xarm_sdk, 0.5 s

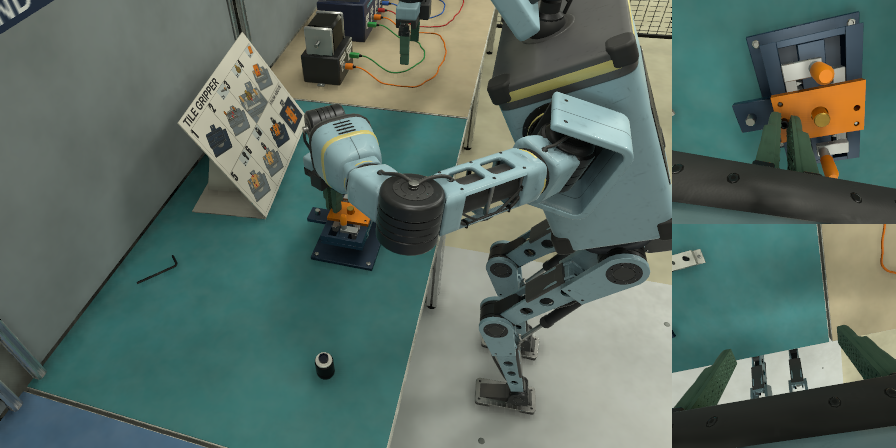R 410 -139 255, 0 0 -100, 0 -100 0, 110. L 487 276 91, 1 0 -100, -91 42 0, 9. Base. Camera 176 1073 880, 26 -66 -70, -95 -30 -7
right.set_servo_cartesian([409.7, -139.1, 255.3, -180.0, 0.0, 0.0])
right.set_gripper_position(850)
left.set_servo_cartesian([487.4, 276.3, 91.2, -179.8, 0.2, -114.6])
left.set_gripper_position(67)
base.move(0.0, 0.0, 0.0)

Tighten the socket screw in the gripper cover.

right.set_servo_cartesian([409.4, -139.1, 255.9, -180.0, 0.0, 0.0])
left.set_servo_cartesian([486.3, 276.1, 91.3, -180.1, 0.3, -178.7])
left.set_gripper_position(0)
base.move(-0.1, 0.0, 0.0)
